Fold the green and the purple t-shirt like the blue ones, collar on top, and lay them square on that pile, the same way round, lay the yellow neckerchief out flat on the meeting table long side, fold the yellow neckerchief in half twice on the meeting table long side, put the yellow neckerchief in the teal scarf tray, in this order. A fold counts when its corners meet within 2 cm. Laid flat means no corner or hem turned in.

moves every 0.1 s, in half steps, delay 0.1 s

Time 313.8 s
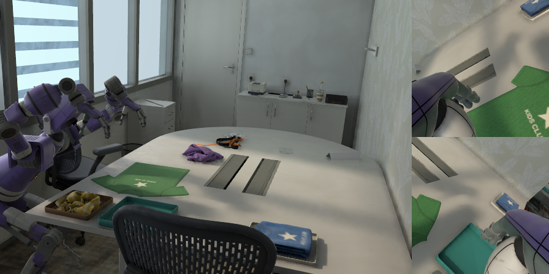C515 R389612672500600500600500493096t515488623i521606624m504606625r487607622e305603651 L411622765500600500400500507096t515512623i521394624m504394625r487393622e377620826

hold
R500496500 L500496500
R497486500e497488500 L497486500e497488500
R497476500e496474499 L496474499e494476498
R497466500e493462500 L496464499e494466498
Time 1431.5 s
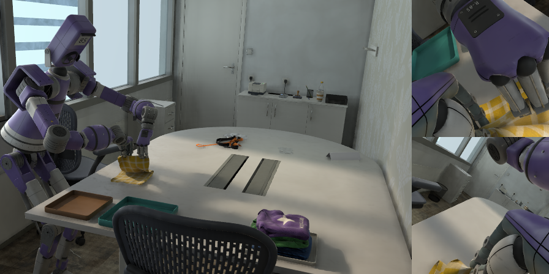C515 R404662762505594534514466593000t515539625i521551626m503548626r487547622e349620670 L426661758503598520513479597000t516459622i521444625m504444624r488447622e395611835

hold
hold
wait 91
R500504493503500500500 L500504493503500500500
R500510483508500499500 L499510484507500500500
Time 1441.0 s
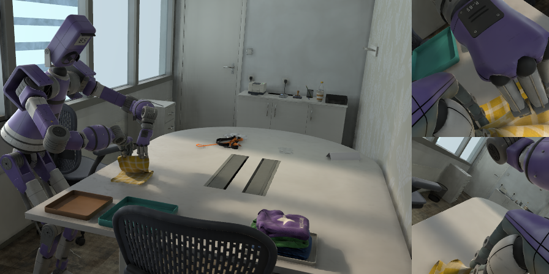C515 R403662762505594534514466593000t515539625i521551626m503548626r487547622e349620670 L426661758503598520513479597000t516459622i521444625m504444624r488447622e395611835

R497516473514500498500 L497516476511502498500
R496522468517500497500 L496520470512502496500
R496524468517500497500 L495524472514502498500
R496526468516500499500 L497526473514502498500
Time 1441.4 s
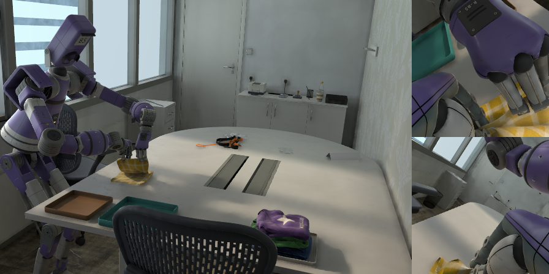C515 R403664758506591540514459590000t515539625i521551626m503548626r487547622e343624668 L426664754504596526514474595000t516459622i521444625m504444624r488447622e397612829

R498528472516500499500 L498526472514500498500
R498528474517500497500 L498526472514500498500
R497528476514502498500 L496526475511502498500
R497530476511502498500 L495528477511502498500
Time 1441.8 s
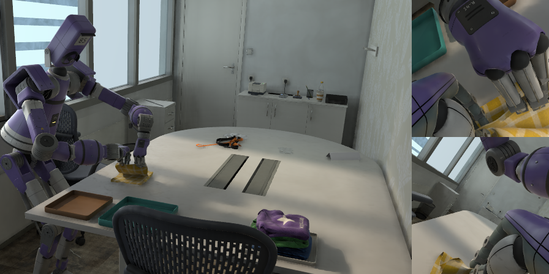C515 R402670751508584553513447584000t515539625i521551626m503548626r487547622e336630669 L425670748506593538514462591000t516459622i521444625m504444624r488447622e399613819

R498532479511502498500 L495532479511502498500
R499534480514502498500 L497532480511502498500
R499528484511502498500 L498528486508502499500
R497520490507500500500 L500520490507502497500
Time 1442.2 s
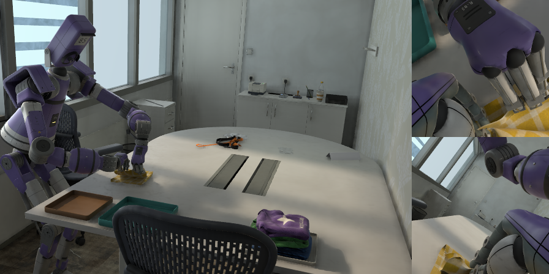C515 R402677746510579561513438578000t515539625i521551626m503548626r487547622e332635672 L424677744507589545515454588000t516459622i521444625m504444624r488447622e398614809

R498512496503500500500 L499512494
hold
hold
hold
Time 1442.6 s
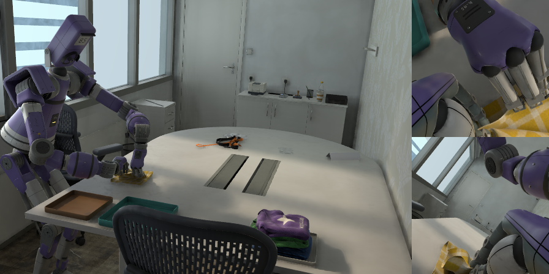C515 R402680745511577563513436576000t515539626i521551626m503548626r487547622e331637674 L424680742509587548515451586000t516459622i521444625m504444624r488447622e398615806

hold
hold
hold
R502500501
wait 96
R500502497 L501504498
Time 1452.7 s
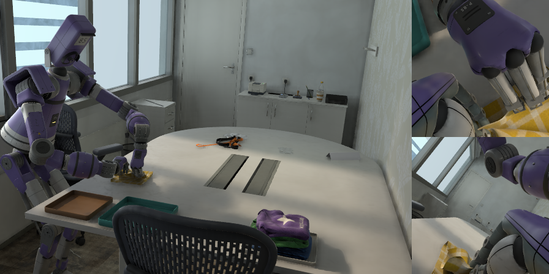C515 R402680745511577563513436576000t515539626i521551626m503548626r487547622e331637674 L424679742509587548515451586000t516459622i521444625m504444624r488447622e398615806

R498506496503500500500 L501508496
R497512493 L499512494502500501500
R497514493503500500500 L500514493
R496514492e500500500 L501516491
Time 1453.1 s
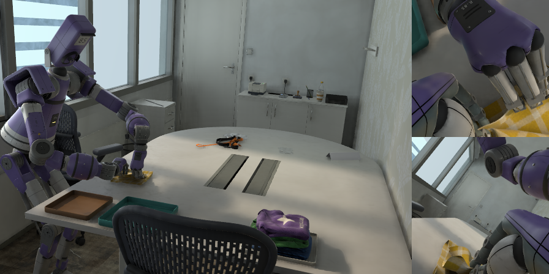C515 R402681744511576564513435575000t515539626i521551626m503548626r487547622e331637674 L424681741508587548515451586000t516459622i521444625m504444624r488447622e398616805

R494516491503500500500 L500518490501500498500
R496512492 L500514493
R496510495502500501500 L499510494
hold
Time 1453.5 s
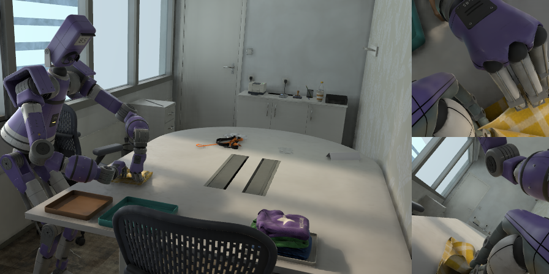C515 R401684743512575566512433573000t515539626i521551626m503548626r487547622e331638675 L424685740509587549515450585000t516459622i521444625m504444624r488447622e397617802

R497502500 L501502498
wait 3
Rt502519493
Rt501512495i500495498m501499498r500504500 Lt500497499i500503499m500500501r500497500
Rt501500498i500507500m500509499r500508500 Lt499505501i500497500m500495501r500492500
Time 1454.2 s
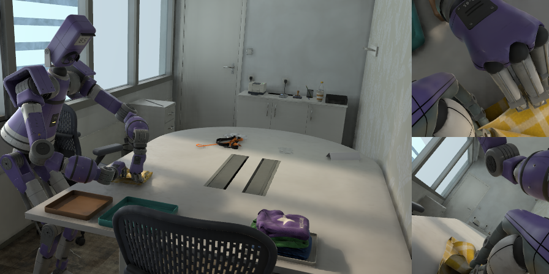C515 R401685742512574566512433573000t515539626i521551626m503548626r487547622e331638675 L424685739509587549515450586000t516459622i521444625m504444624r488447622e396617801

Rt500492499i500514501m500515500r499519502 Lt499511502i500492501m500492501r500491500
Rt501490499i500513499m500515500r500514500 Lt499512502i500492501r500491500
Rt500491500i500509499m500508500
Rt500497500 Lt500503500
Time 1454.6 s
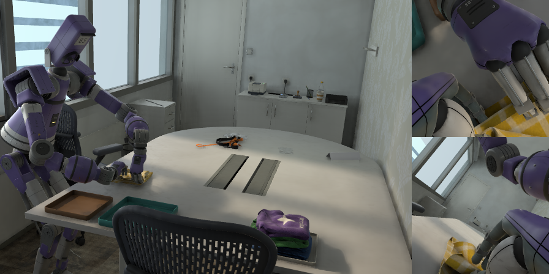C515 R400685743511574566512433573015t515532624i521562626m504562625r487563623e331638675 L424685739509587549515450586016t515468624i521437626m504437625r488438622e396617801

Ri500501500 Lm500499500
hold
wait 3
R500500493 L498500496
R498500486 L496498488
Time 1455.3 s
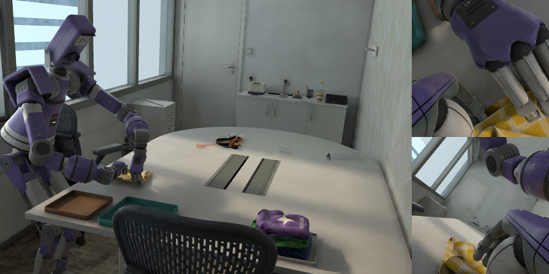C515 R400685742511574566513433573021t515529624i521565625m504565625r487565622e331638675 L424685739509587549515450586020t515471624i521436626m504435625r488435622e396617801

R497498480 L496496482
R495498479 L497494480
R497494480 L498492479
R497490483497500500500 L498490482
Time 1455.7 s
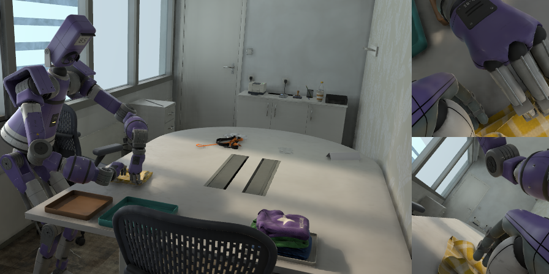C515 R400684739511574566513433573021t515529624i521565625m504565625r487565622e329637674 L423684736509587549515450586020t515471624i521436626m504435625r488435622e396617798

R497486483 L497486483497500500500
R496484485497500500500 L499484484494500501500
R498484489497500500500 L499484487
R499486492497500500500 L499486492497500500500
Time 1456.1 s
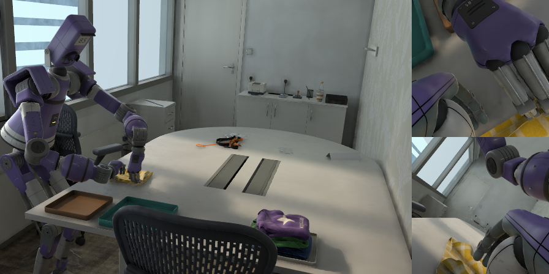C515 R399682735511576564513435575021t515529624i521565625m504565625r487565622e328636670 L423682732508588547515452586020t515471624i521436626m504435625r488435622e396616796

R500492497
L501498498
R500500500
L500500500
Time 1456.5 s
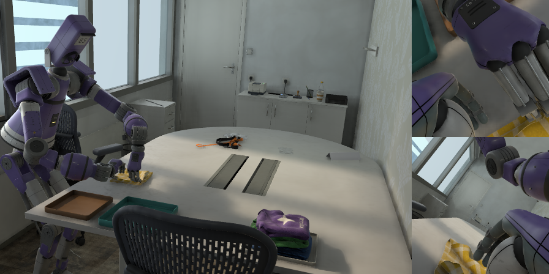C515 R399680734511577563513436575021t515529624i521565625m504565625r487565622e327634669 L423680731508588546515453587020t515471624i521436626m504435625r488435622e397615796

R498498499t500496500i500503500m500503500r500504500 L500498503t500503500i500497500m500497500r500497500
R498490496493502503500t500491500i500509500m500509500r500509500 L501482506494496501500t500507500i500493500m500493500r500493500
R496480492486506502500t500490500i500510500m500510500r500510500 L500462510489492502500e512488538
R493468490480510503500t500493500e484462454 L498442516484488501500
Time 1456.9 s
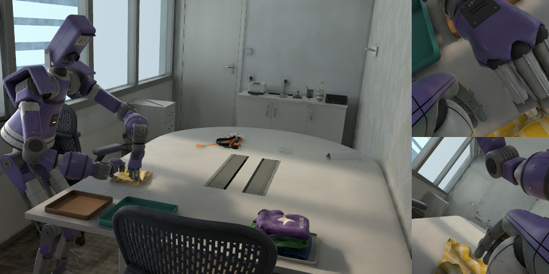C515 R399678733511579560515439578033t515523624i521571625m504571625r487571622e327634667 L423677731507590544513456589030t515475624i521431626m504430625r487430622e397615797

R489462487477512505500 L500432524479484502500
R491464491475514507500 L504440532476484503500
R496466495475514507500 L505452538476484503500
R498472499478512507500 L504466542483486500500
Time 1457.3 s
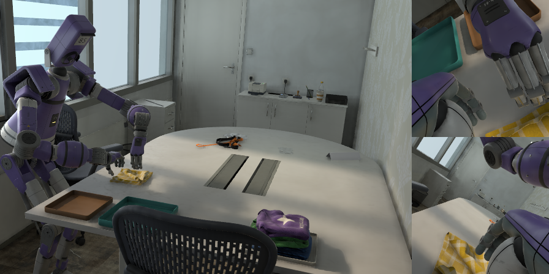C515 R397671731512589544525454585042t515518624i521575625m504575625r487576622e324624658 L423664737502596529504471596034t515478624i521429626m504428625r487428622e399613812

R499476502480512508500 L505476548486486500500
R500480503483510507500 L506484551488488499500
R500478503481510509500 L508486557488488499500
R499480504481510509500 L511488564488488499500
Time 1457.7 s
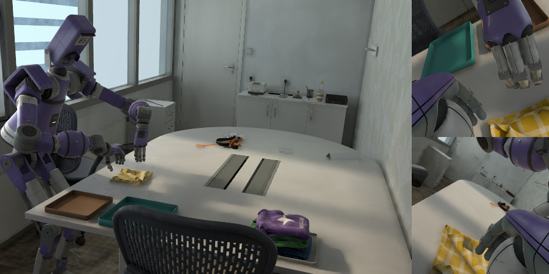C515 R397666730510595529535469589042t515518624i521575625m504575625r487576622e326617653 L424659747500598519494482598034t515478624i521429626m504428625r487428622e397613828

R499482504481510509500 L512490570488488499500
R500484503481510509500 L512492577488488499500
R502486504481510509500 L510494583488488499500
R502488504481512509500 L510496593488488499500e454476585
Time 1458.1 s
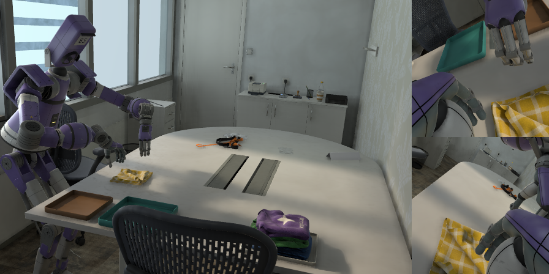C515 R397662730506599514543485589042t515518624i521575625m504575625r487576622e330612652 L427657762500600509484491598034t515478624i521429626m504428625r487428622e391612844

R500492503483510507500 L509498595488488499500
R502494501484508506500 L508498582490490500500
R502496501488506506500 L507498563493494500500
R500498500493504503500 L506500533497496500500
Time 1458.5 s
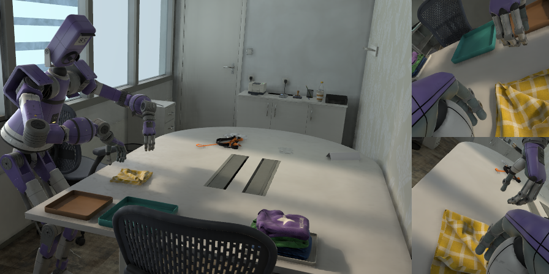C515 R397661730501600502550498587042t515518624i521575625m504575625r487576622e335610653 L429656781500600501476499597034t515478624i521429626m504428625r487428622e381607861

R500500500
L500500500
hold
R500502503t500497500i500503500m500503500r500503500
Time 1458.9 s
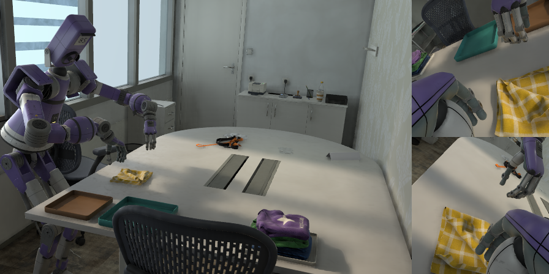C515 R397661730500600500551500586042t515518624i521575625m504575625r487576622e336610654 L429656784500600500475500597034t515478624i521429626m504428625r487428622e378606864

R498512513496494502500t500495500i500505500m500505500r500505500
R497524525491490506500
R497536535485484507500e546510532
R497542542483480507500
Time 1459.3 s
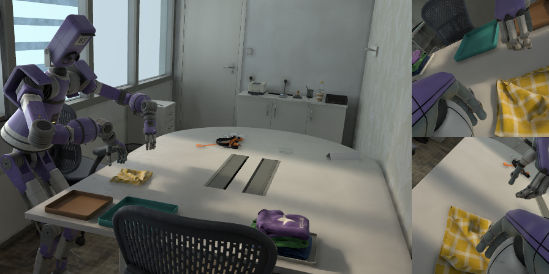C515 R396663733498600496548504588050t515514624i521580625m503580625r487580622e340612656 L429656784500600500475500597034t515478624i521429626m504428625r487428622e378606864

R497542539480478508500
R495542531480480508500
R498540520487486505500
R499536512493494503500
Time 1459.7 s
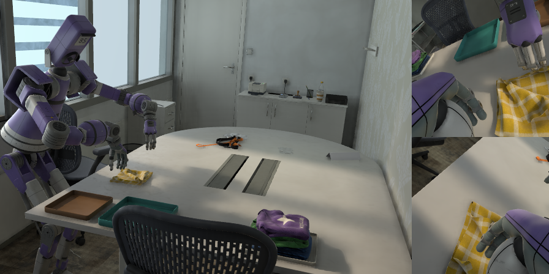C515 R395674741493598480532521593052t515514624i521580625m503580625r487581622e351614666 L429656784500600501475500597034t515478624i521429626m504428625r487428622e379606864

R498534506
R499530504
R499526502
R499518502
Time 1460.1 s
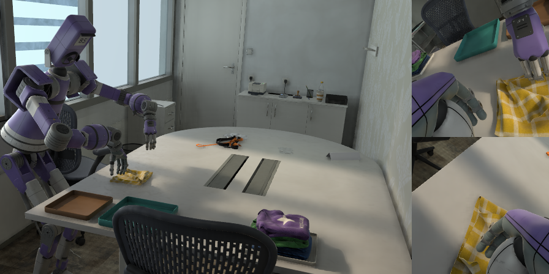C515 R395680742493597478530523593052t515514624i521580625m503580625r487581622e352617670 L429656784500600500475500597034t515478624i521429626m504428625r487428622e378606864

R500510500
hold
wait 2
R498502499
R500506497
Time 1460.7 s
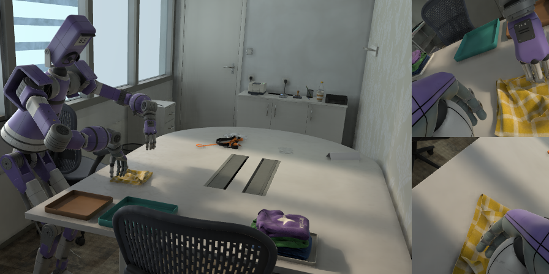C515 R395683742493597478530523593052t515514624i521580625m504580625r487581622e351619670 L429656784500600500475500597034t515478624i521429626m504428625r487428622e378606864

R498508496
R496508495
R495506494
R496504492
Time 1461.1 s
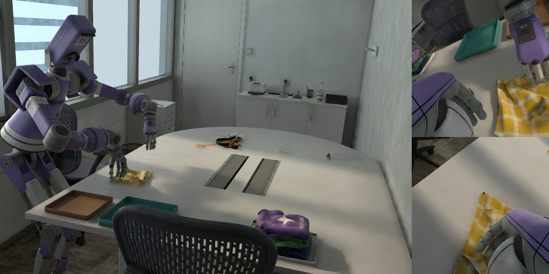C515 R395684741493597478530523593052t515514624i521580625m503580625r487581622e350619670 L429656784500600500475500597034t515478624i521429626m504428625r487428622e378606864

R494500491
R494500488
R494500488
R494500488
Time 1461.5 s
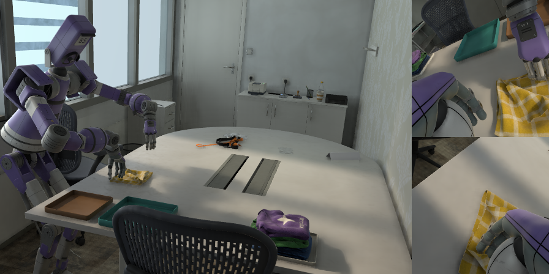C515 R393685739493597478530523593052t515514624i521580625m504580625r487581622e349619668 L429656784500600500475500597034t515478624i521429626m504428625r487428622e378606864

R495500489
R495502489
R495502489
R494500491
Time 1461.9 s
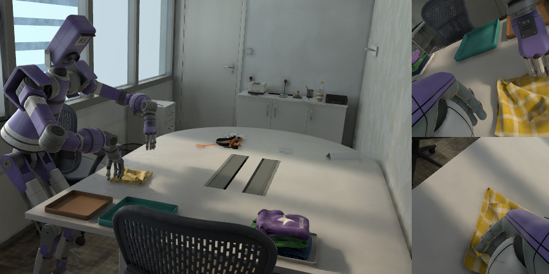C515 R392685737493597478530523593052t515514624i521580625m503580625r487581622e347619666 L429656784500600500475500597034t515478624i521429626m504428625r487428622e378606864

R494500491
R495502489
R494500491
R495500494
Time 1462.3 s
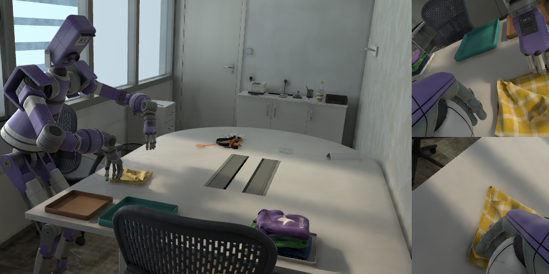C515 R391685735493597478530523593052t515514624i521580625m504580625r487581622e345618665 L429656784500600500475500597034t515478624i521429626m504428625r487428622e378606864

hold
hold
hold
R498500499
R498500496
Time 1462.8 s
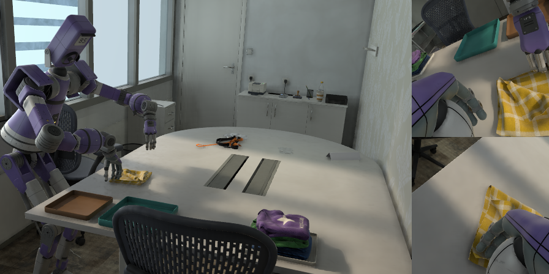C515 R390685734493597478530523593052t515514624i521580625m503580625r487581622e345618664 L429656784500600500475500597034t515478624i521429626m504428625r487428622e378606864

R496502495
R496504495
R498506496
R500506497
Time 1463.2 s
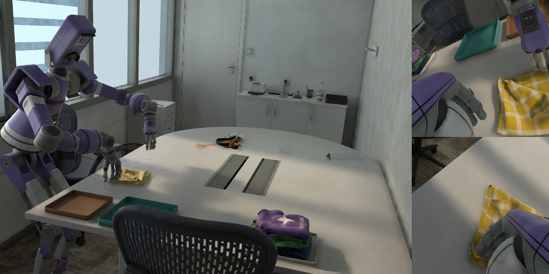C515 R390685733493597478530523593052t515514624i521580625m503580625r487581622e344618663 L429656784500600500475500597034t515478624i521429626m504428625r487428622e378606864

R500506497
hold
R500502500
R500502500
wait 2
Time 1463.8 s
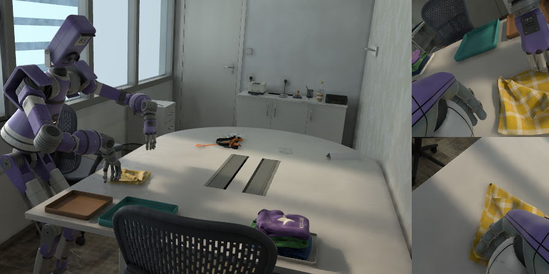C515 R390687733493597478530523593052t515514624i521580625m504580625r487581622e343618663 L429656784500600500475500597034t515478624i521429626m504428625r487428622e378606864

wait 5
Ri500501501
hold
hold
Ri501501500
hold
hold
hold
hold
R500502500500498500500
hold
hold
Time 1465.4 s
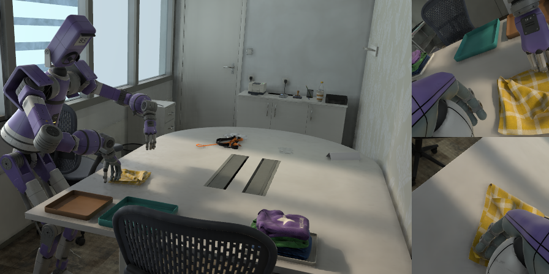C515 R390687733494598479529522593052t515513624i521580626m504580625r487581622e343618663 L429656784500600500475500597034t515478624i521429626m504428625r487428622e378606864

hold
Ri500502499
hold
hold
Ri499501500
hold
Ri500501501m501501501
hold
hold
Ri500501500
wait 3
Rm500501500
R500498500
R500494500i500500501
R500490500
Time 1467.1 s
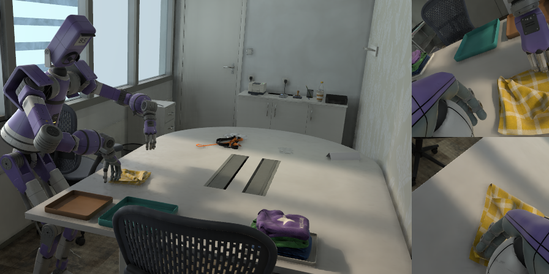C515 R390686733494597479529522593053t515513624i521581625m504581626r487581622e343618663 L429656784500600500475500597034t515478624i521429626m504428625r487428622e378606864

R500486500i500499500m500499500
R500486500
R498492499
R498498496
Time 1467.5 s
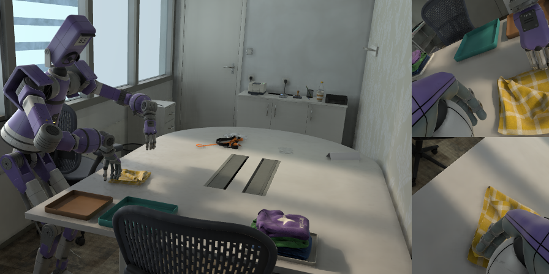C515 R389684733494597478529522593052t515513624i521581626m504581626r487581622e344617663 L429656784500600500475500597034t515478624i521429626m504428625r487428622e378606864

R495500489e496490492
R494502488
R494506488
R496512492
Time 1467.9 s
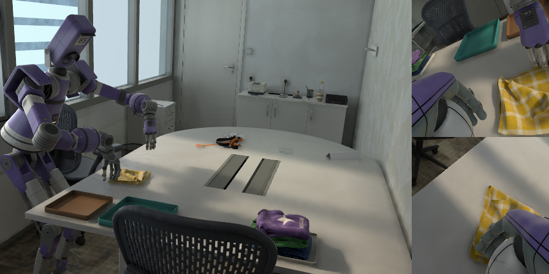C515 R389684731494597479529522593052t515513624i521581626m504580626r487581622e343616661 L429656784500600500475500597034t515478624i521429626m504428625r487428622e378606864

R498512496
R500512500
R500510500
R500506500
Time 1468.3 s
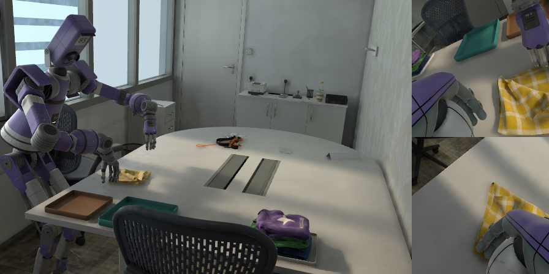C515 R388686730493597479529522593052t515513624i521581626m504580626r487581622e342617661 L429656784500600500475500597034t515478624i521429626m504428625r487428622e378606864

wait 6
Ri500501499
hold
hold
R501502498
Rm500501500
R500502500i500500501
Rm499501500
hold
hold
hold
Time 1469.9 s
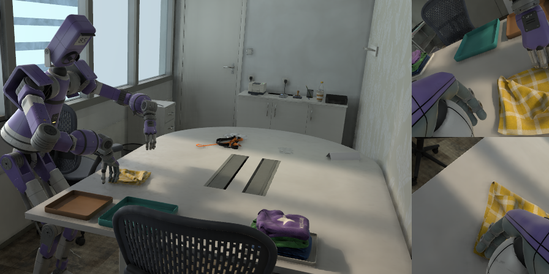C515 R388687730494598479529522593052t515513624i521580625m504580625r487581622e342617661 L429656784500600500475500597034t515478624i521429626m504428625r487428622e378606864

Ri501501500
Rm501500500
Ri500502500
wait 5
Rm499500500
hold
hold
Ri500502501
Rm501500500
hold
hold
Ri500503500
hold
hold
hold
Ri500503499
hold
hold
hold
Rm499500500
hold
Ri500502501
hold
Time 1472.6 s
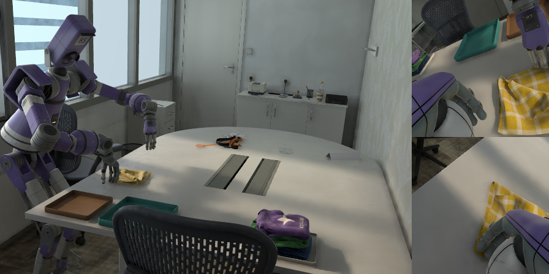C515 R388687730494598479529522593052t515513624i521581625m504580625r487581622e342617661 L429656784500600500475500597034t515478624i521429626m504428625r487428622e378606864

R500500500t500495500i501507500m500506500r500505500
R500496500i501509500r500506500
R500490500497500500500i501509500
R502480501t500498500i500505500
R503470502497500500500i499498500
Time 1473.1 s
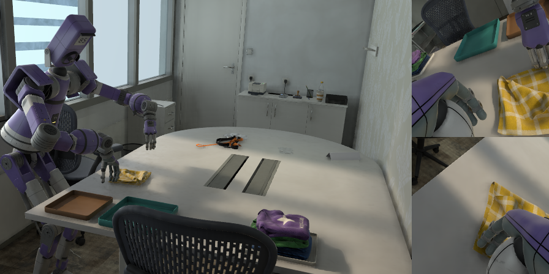C515 R388685730493597478529523593064t515509624i522590625m504586625r487586622e342616661 L429656784500600500475500597034t515478624i521429626m504428625r487428622e378606864

R500466503496500502500i499496500
R501462506496500502500
R502456511493500503500i500498500
R504456515490500503500
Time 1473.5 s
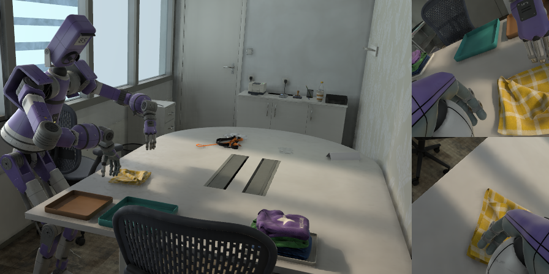C515 R388677731492597475529526592064t515508624i521587625m504586625r487587622e344614661 L429656784500600500475500597034t515478624i521429626m504428625r487428622e378606864

R506460516493500503500
R506470512496500502500
R504484505
hold
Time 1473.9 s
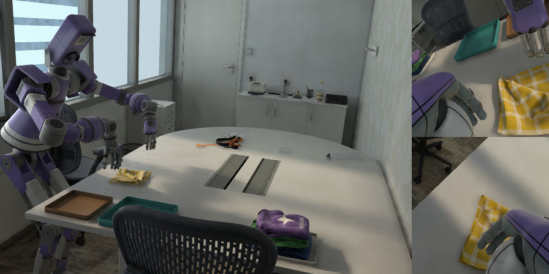C515 R389670733491595471529531591063t515508624i521586625m504586625r487587622e349611663 L429656784500600500475500597034t515478624i521429626m504428625r487428622e378606864

hold
R512500521501498498500t500503500i500498500m500498500r500498500 L504500505
R524500542503496500500t500508500i500492500m500492500r500492500 L509500509500502500500
R537502558506492499500t500512500i500488500m500488500r500488500 L515500513
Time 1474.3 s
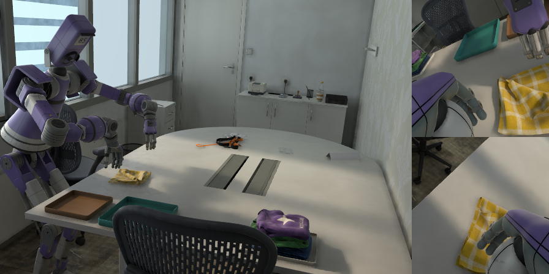C515 R391669736491595471528530591060t515509624i521585625m504585625r487585622e351611664 L430656784500600501475500597034t515478624i521429626m504428625r487428622e378606864

R541504566506490499500t500511500i500488500m500488500r500488500e545504554 L517500514500502500500
R541506566507488497500t500510500i500488500m500488500r500488500e544502556 L517500514500502500500
R539506562507488497500t500509500i500495500m500495500r500495500 L516500512500502500500
R536506557507488497500t500502500i500495500m500495500r500495500 L516500512500502500500
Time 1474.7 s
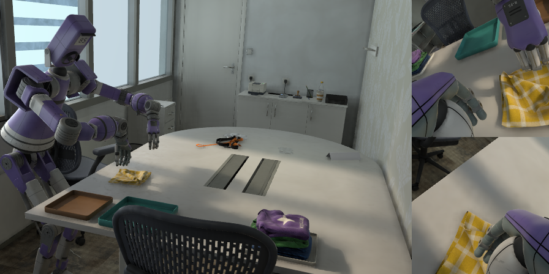C515 R400670750494597475520526594031t515523624i521569625m504569625r487570622e360612675 L433656787500600500477500597034t515478624i521429626m504428625r487428622e379605864

R533506550507490497500t500503500 L515498510500502500500
R526508543507490497500m500499500 L514500508500502500500
R521512537508490499500t501508498i500496499m500498499 L513500506500502500500
R520516531508490499500t500501500i500499500m500499500 L510500507500504500500
